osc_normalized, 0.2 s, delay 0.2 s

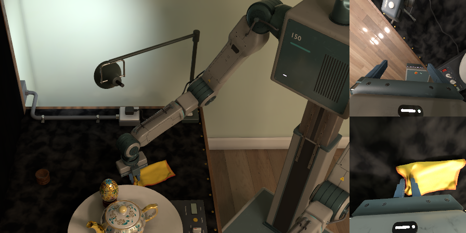R 484 -447 14, -12 5 -99, -92 37 13, 16. L 724 240 236, 0 0 -100, 0 -100 0, 110. Camera 1374 432 1543, -57 -45 -69, -66 75 6

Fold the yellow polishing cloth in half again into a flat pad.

[0.004, -0.002, 0.003, 0.004, 0.008, 0.000, 0.82, 0.000, 0.000, 0.000, 0.000, 0.000, 0.000, -1.00]
